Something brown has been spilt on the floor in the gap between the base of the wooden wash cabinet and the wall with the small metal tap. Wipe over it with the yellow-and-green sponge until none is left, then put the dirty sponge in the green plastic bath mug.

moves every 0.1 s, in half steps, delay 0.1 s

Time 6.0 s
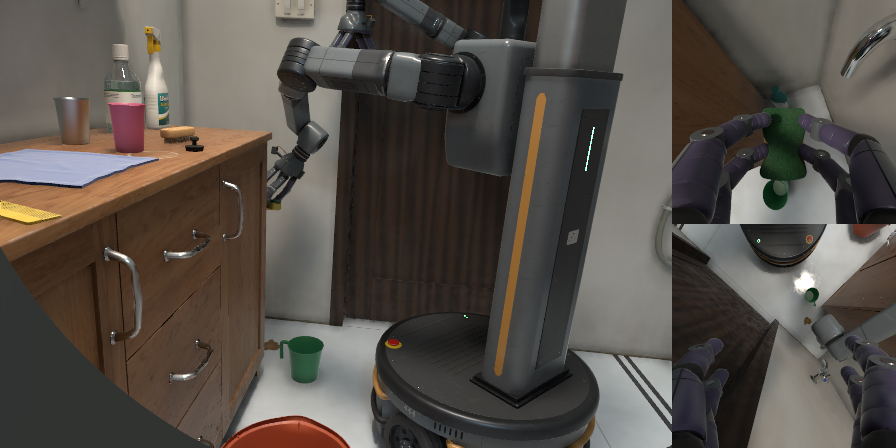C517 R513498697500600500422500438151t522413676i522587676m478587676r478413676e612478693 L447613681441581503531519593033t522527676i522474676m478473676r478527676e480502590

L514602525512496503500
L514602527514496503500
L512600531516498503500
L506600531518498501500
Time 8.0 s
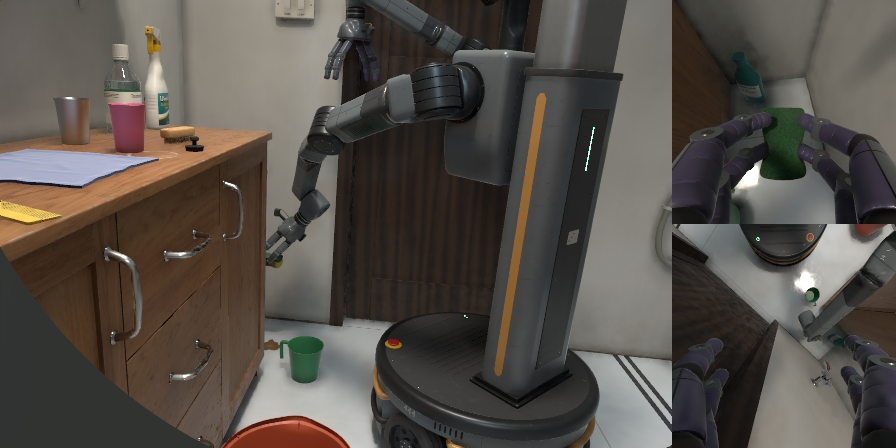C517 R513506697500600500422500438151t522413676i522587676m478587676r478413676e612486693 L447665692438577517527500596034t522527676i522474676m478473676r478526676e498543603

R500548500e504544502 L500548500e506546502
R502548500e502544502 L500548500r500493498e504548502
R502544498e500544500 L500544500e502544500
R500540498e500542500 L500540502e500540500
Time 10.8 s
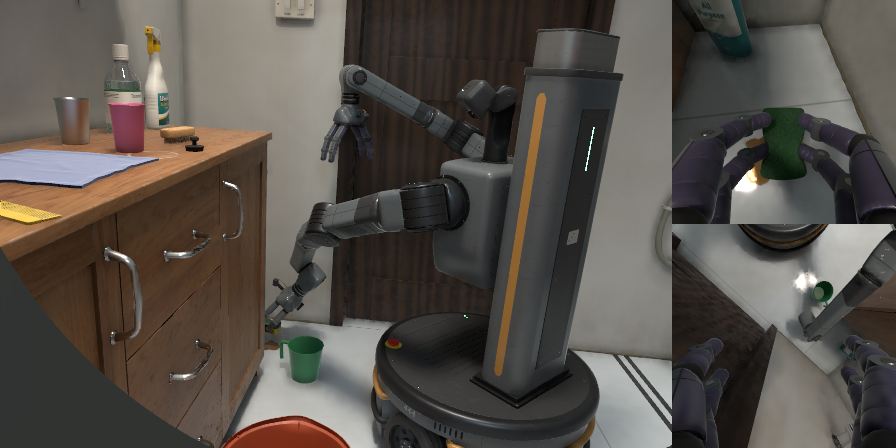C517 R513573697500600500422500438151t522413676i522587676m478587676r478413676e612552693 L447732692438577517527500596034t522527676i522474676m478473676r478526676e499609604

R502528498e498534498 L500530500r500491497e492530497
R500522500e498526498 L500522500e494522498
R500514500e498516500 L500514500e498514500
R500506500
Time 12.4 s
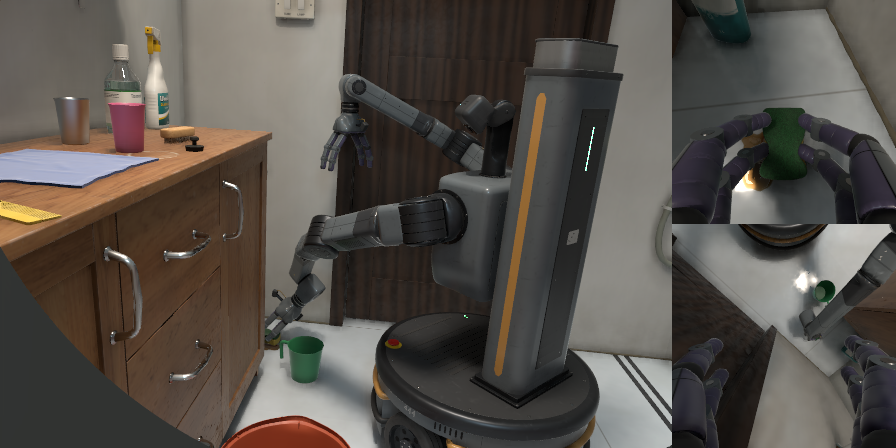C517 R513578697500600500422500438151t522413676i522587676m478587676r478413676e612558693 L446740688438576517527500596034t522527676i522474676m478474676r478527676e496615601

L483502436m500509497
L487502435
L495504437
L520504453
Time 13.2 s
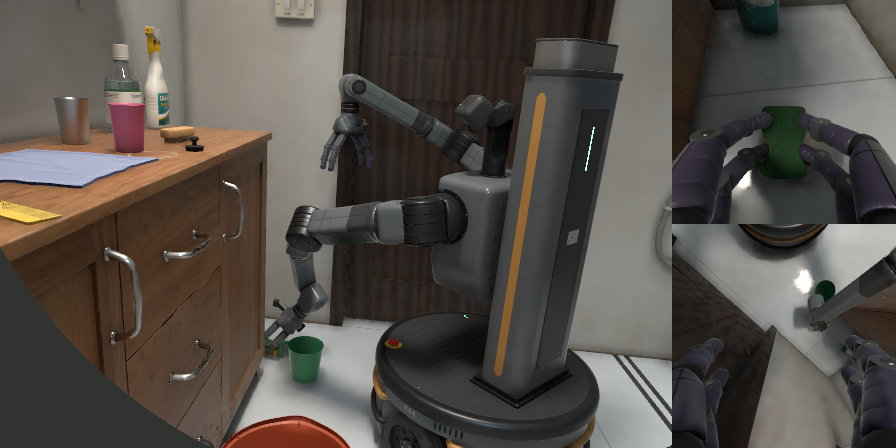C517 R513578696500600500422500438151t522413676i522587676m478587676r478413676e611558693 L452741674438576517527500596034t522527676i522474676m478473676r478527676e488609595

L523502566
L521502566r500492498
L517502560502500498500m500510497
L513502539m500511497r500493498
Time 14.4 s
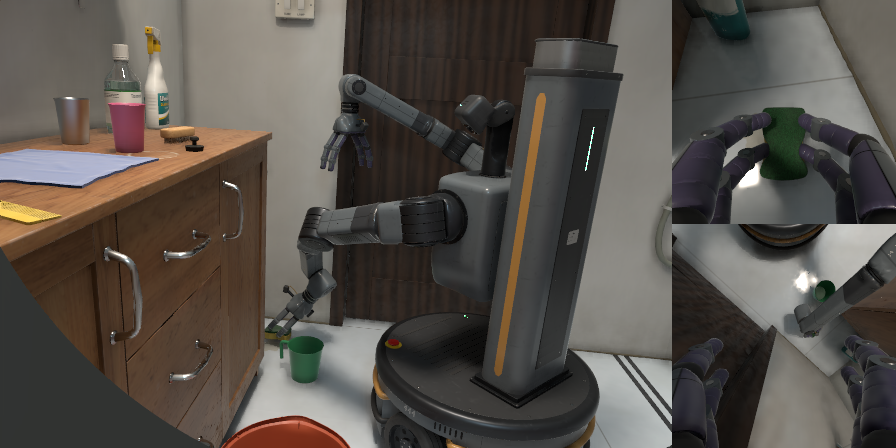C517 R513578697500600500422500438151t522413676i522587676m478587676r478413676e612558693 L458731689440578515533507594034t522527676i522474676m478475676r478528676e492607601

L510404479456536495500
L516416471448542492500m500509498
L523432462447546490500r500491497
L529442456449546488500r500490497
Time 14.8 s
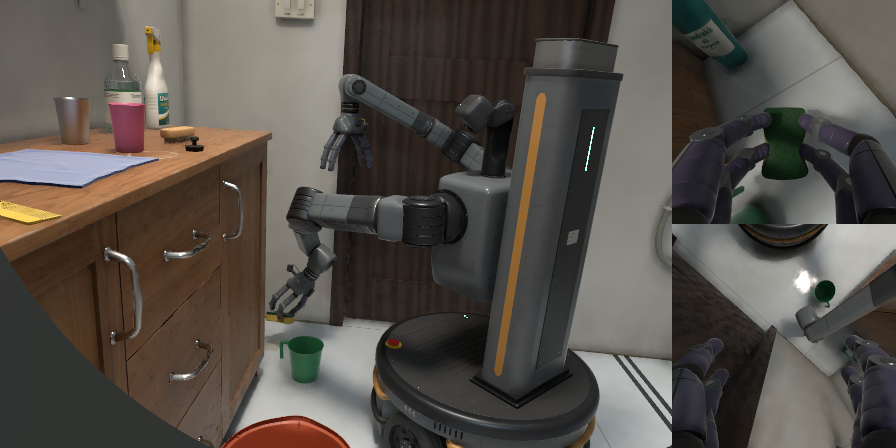C517 R513578696500600500422500438151t522413676i522587676m478587676r478413676e611558693 L462712682447584504561535571034t522527676i522474676m478475676r478528677e485592596

L528454456455542488500m500508498
L525466460463536489500
L518482473477522492500r500490497
hold
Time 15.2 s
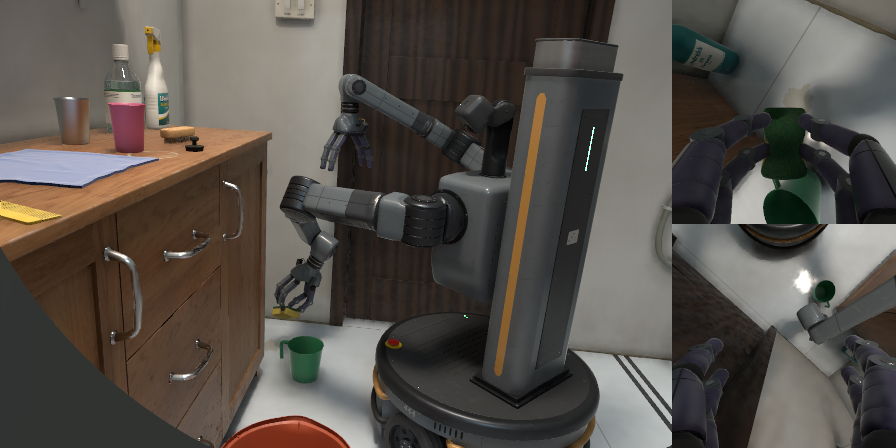C517 R513578696500600500422500438151t522413676i522587676m478587676r478413676e612558693 L467705674452588495579545542034t522527676i522474676m478474676r478528676e482586592

L500500498496500498500m500508497r500490497
Lr500490497
Lm500507497
Lr500490497
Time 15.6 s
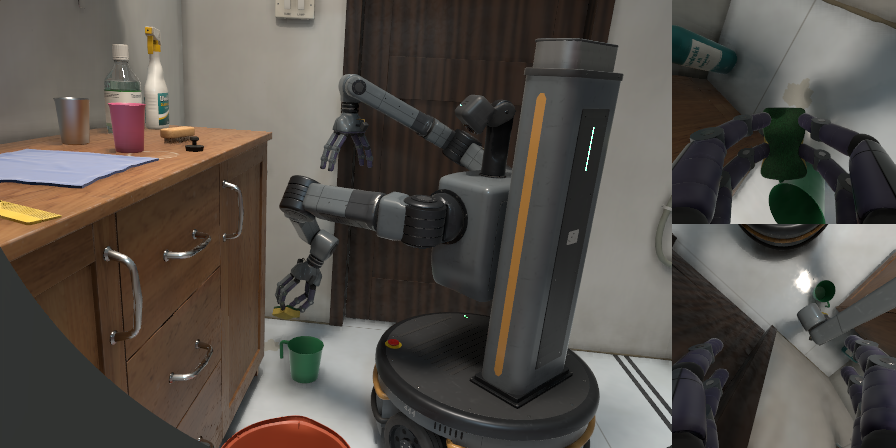C517 R513578696500600500422500438151t522413676i522587676m478587676r478413676e612558693 L467705673453588494580545541034t522527676i522474676m478474676r478527676e482586592

L500498498
L511490485490512495500m500508498
L525480466477528490500
L534474450465540485500
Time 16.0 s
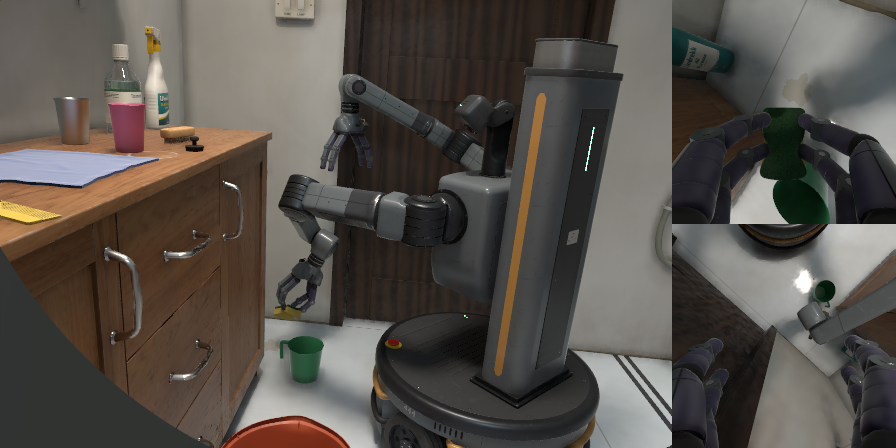C517 R513578697500600500422500438151t522413676i522587676m478587676r478413676e612558693 L470703670456589491585545528034t522527676i522474676m478473676r478527676e480584590

L543472437459548481500
L548472429458552477500e488470475
L548474427458552475500r500490498
L548480426458552473500
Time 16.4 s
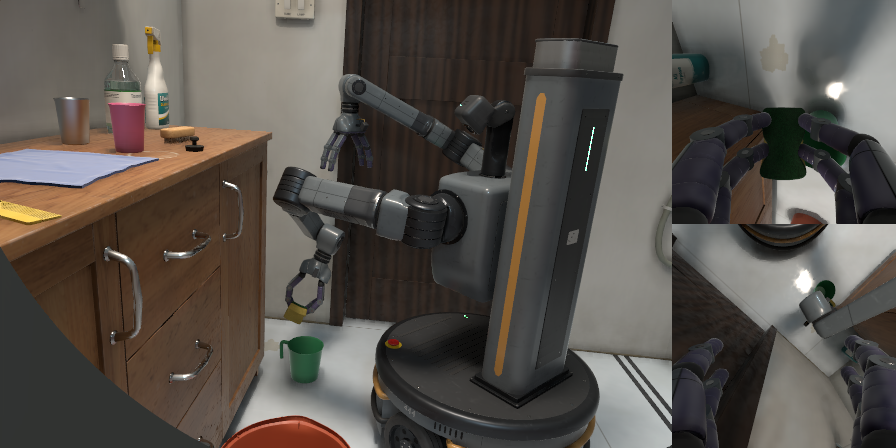C517 R514578697500600500422500438151t522413676i522587676m478587676r478413676e611558693 L481697654464591479593532480034t522527676i522474676m478473676r478526676e477578584

L546484423460552471500
L533492432466546471500
L520504443472536476500m500509498e486522471
L509508465481520484500e490526479
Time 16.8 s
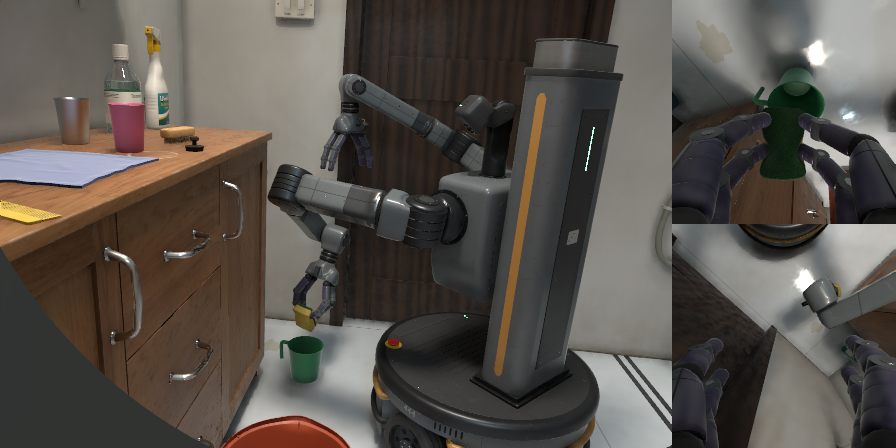C517 R514578696500600500422500438151t522413676i522587676m478587676r478413676e611558693 L489695639473590467582504443034t522527676i522474676m478473676r478526676e474579577

Le495516490
hold
L500500500500500500500r500492497
hold
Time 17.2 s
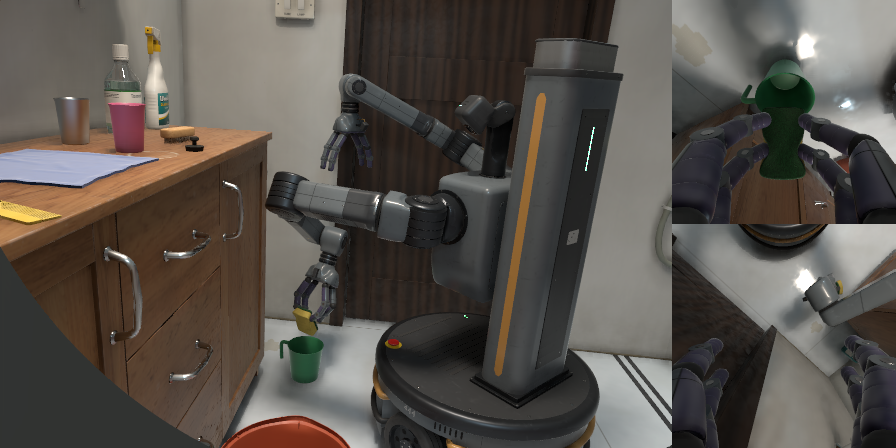C517 R513578696500600500422500438151t522413676i522587676m478587676r478413676e611558693 L489696637474590465581500441034t522527676i522474676m478473676r478526676e474581576

hold
Lm500510497r500492498
L500502500
L504522502
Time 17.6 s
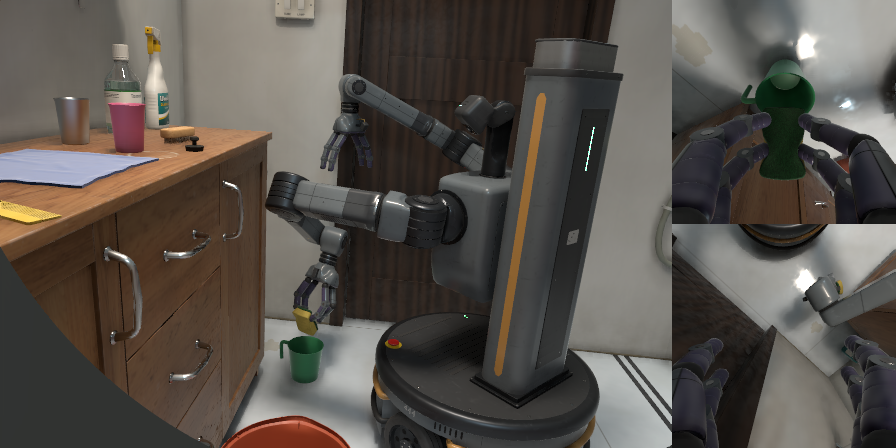C517 R513578696500600500422500438151t522413676i522587676m478587676r478413676e611558693 L489696637474590465581500441034t522527676i522474676m478473676r478526676e474581576

L508548505
L506562504r500492498
L502562502500502500500
L502550500
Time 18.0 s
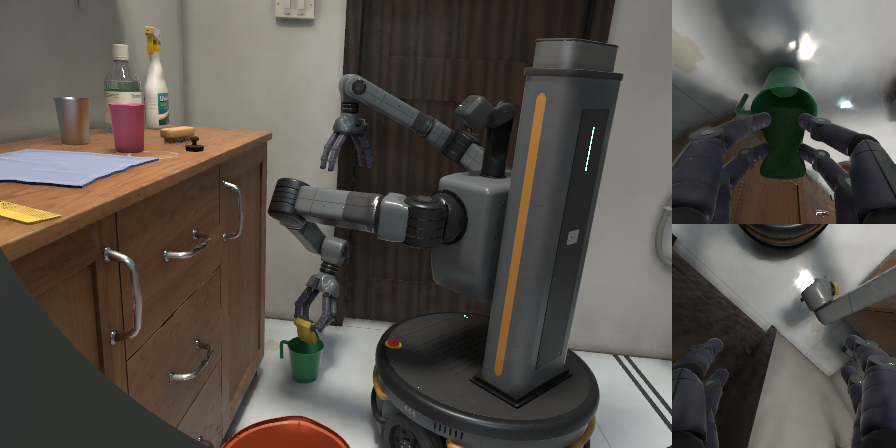C517 R513578697500600500422500438151t522413676i522587676m478587676r478413676e611558693 L490708638474590465581500441034t522527676i522474676m478473676r478527676e476588581

L502536500
L500518500
hold
L500500500
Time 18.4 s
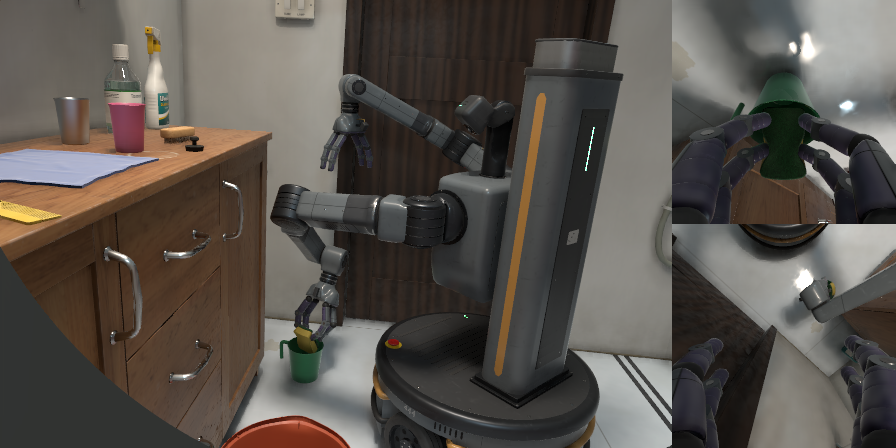C517 R513578696500600500422500438151t522413676i522587676m478587676r478413676e611558693 L490713638474590465580500441034t522527676i522474676m478473676r478527676e476590582

hold
hold
Lt500503500i500496500m500506498r500495498
Lt500512500i500488500m500497498r500505498
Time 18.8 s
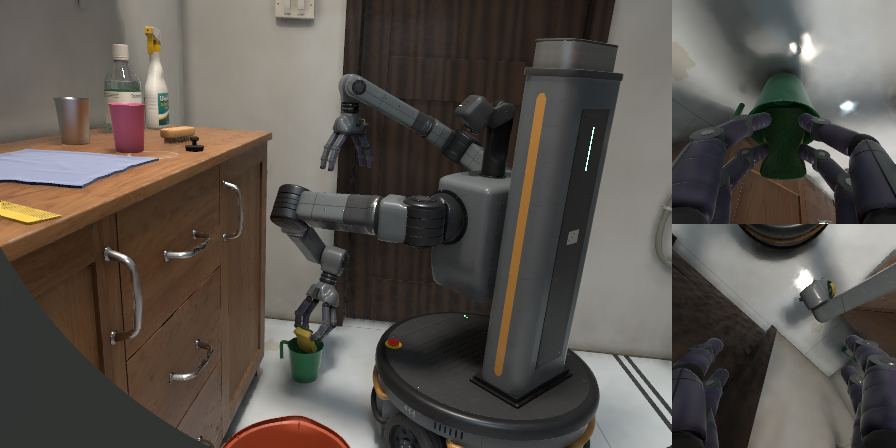C517 R513578696500600500422500438151t522413676i522587676m478587676r478413676e611558693 L490713638474590465580500440034t522527676i522474676m478473676r478527676e476590582

Lt500519500i500480500m500485499r500516499
Lt500516500i500483500m500483499r500518499
Lm500484499r500515499
Lm500491500r500508500
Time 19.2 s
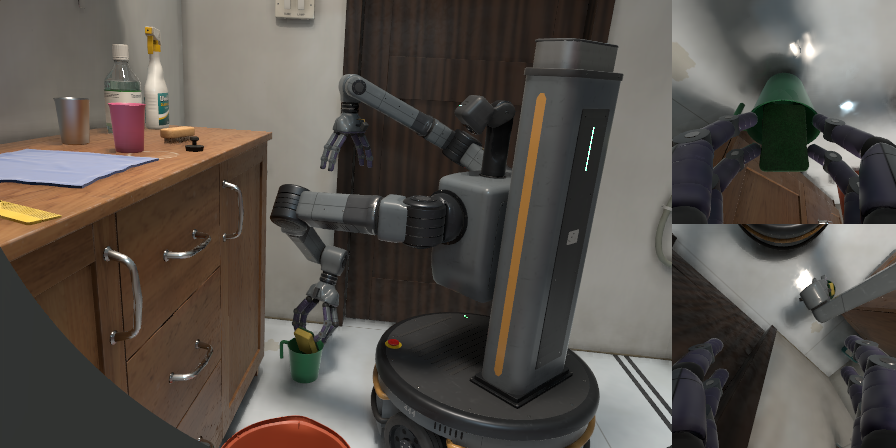C517 R513578697500600500422500438151t522413676i522587676m478587676r478413676e611558693 L490713638474590465580500440073t522546676i522454676m478455675r478546675e476590582

Lm500497501r500502501
hold
L500498500
L500486502
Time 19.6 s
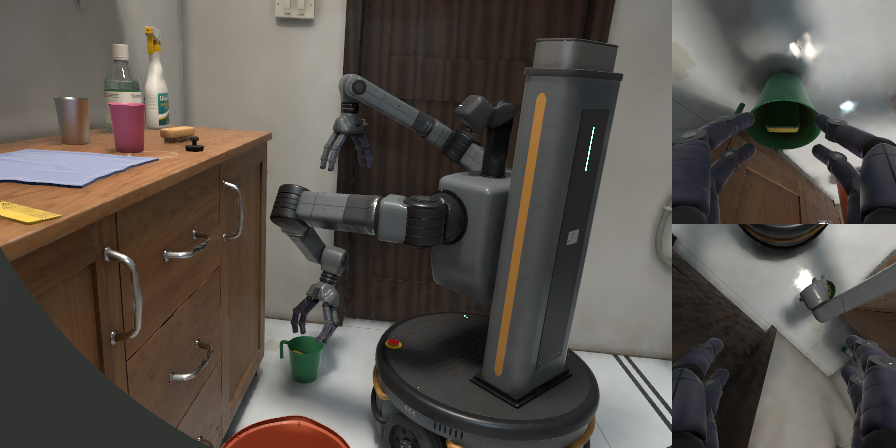C517 R513578697500600500422500438151t522413676i522587676m478587676r478413676e611558693 L490713638474590465580500440075t522547676i522453676m478452676r478548676e476590582

L502468502
L507448509
L513436517
L518428527e505462510
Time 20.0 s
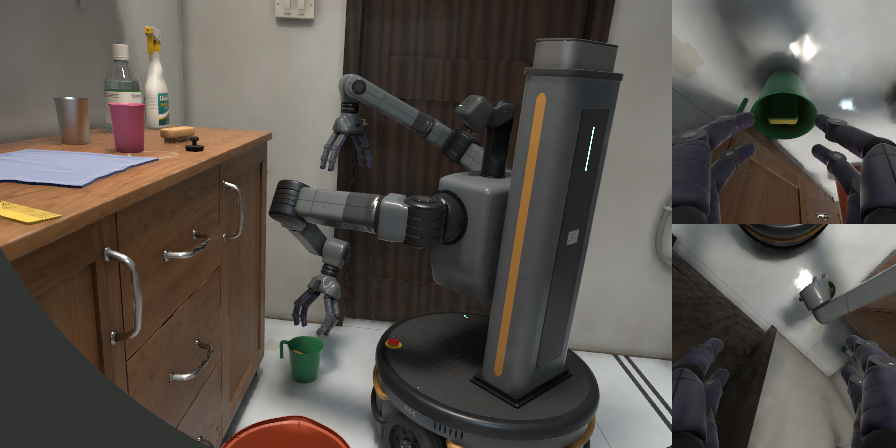C517 R513578696500600500422500438151t522413676i522587676m478587676r478413676e611558693 L492703640474590466580500440075t522547676i522453676m478452676r478548676e475585581

L525430534
L527440536
L524454532
L513474519
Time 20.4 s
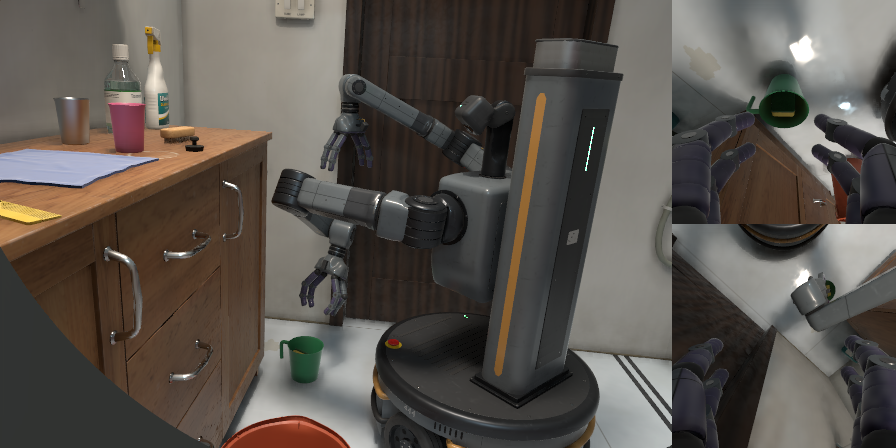C517 R513578696500600500422500438151t522413676i522587676m478587676r478413676e611558693 L497689648474590465580500440075t522547676i522453676m478452676r478548676e478579585

L506492506
hold
hold
hold
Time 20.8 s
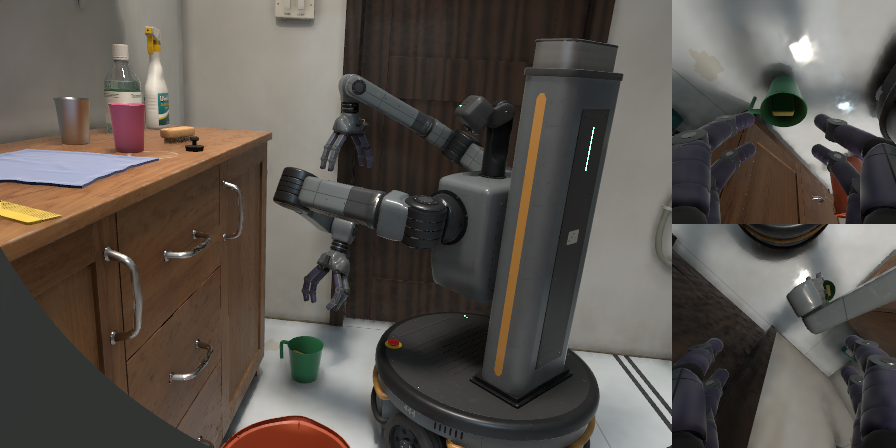C517 R513578696500600500422500438151t522413676i522587676m478587676r478413676e611558693 L498688648474590465580500440075t522547676i522453676m478452676r478548676e478579585

hold
hold
hold
hold
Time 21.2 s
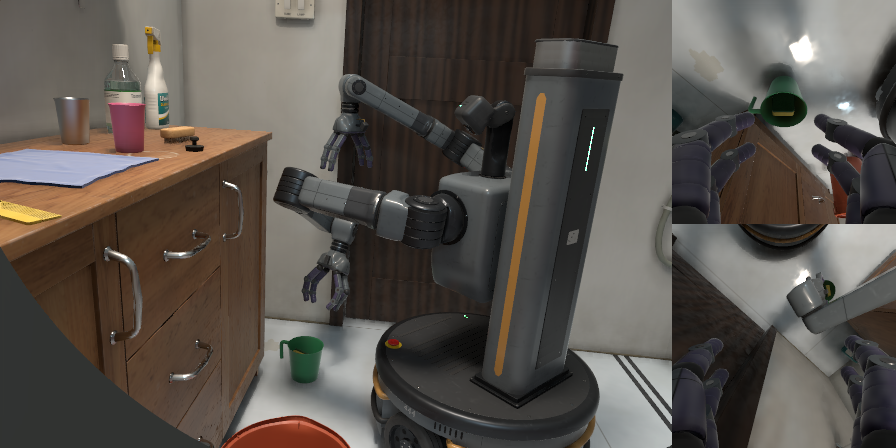C517 R513578696500600500422500438151t522413676i522587676m478587676r478413676e611558693 L498688648474590465580500440075t522547676i522453676m478452676r478548676e478579585

hold
hold
hold
hold
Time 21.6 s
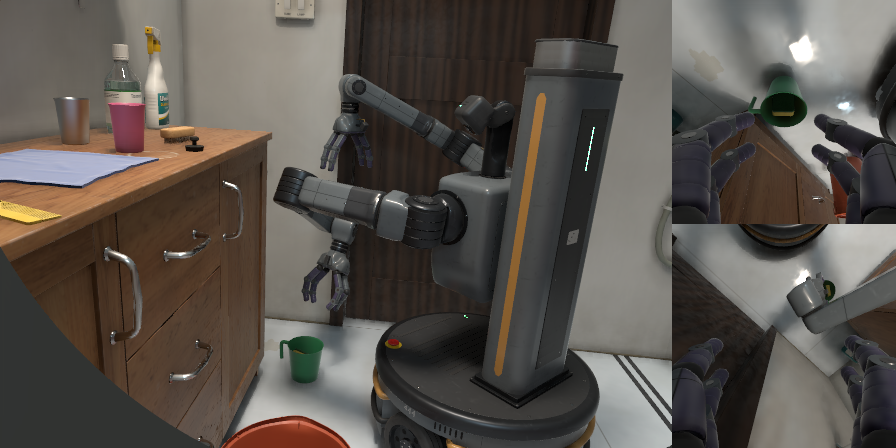C517 R513578696500600500422500438151t522413676i522587676m478587676r478413676e611558693 L498688648474590465580500440075t522547676i522453676m478452676r478548676e478579585

hold
hold
hold
hold
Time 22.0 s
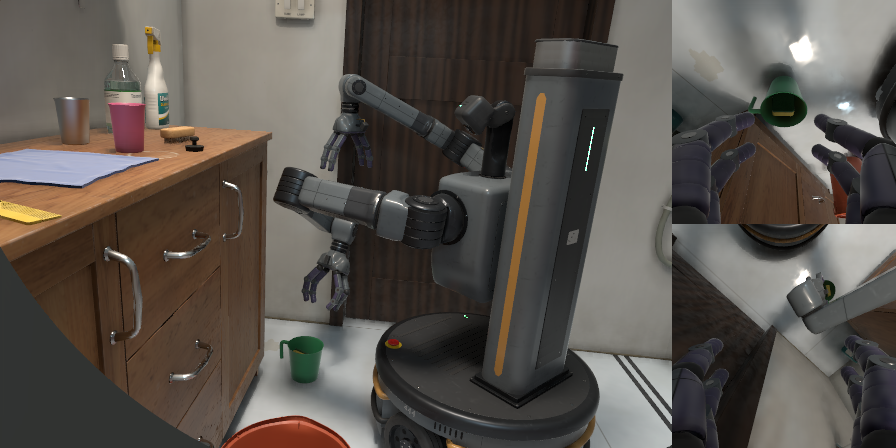C517 R513578696500600500422500438151t522413676i522587676m478587676r478413676e611558693 L498688648474590465580500440075t522547676i522453676m478452676r478548676e478579585

done
